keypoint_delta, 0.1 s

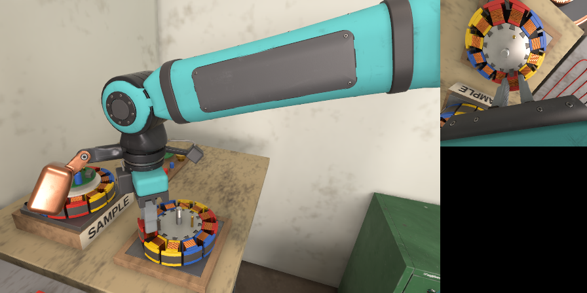R -111 329 372, 0 100 0, 46 -1 -89, 20. Base. Camera 408, 3 42 91, 100 -6 0

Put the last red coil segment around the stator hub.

R500502500509500482491501518 B500500500
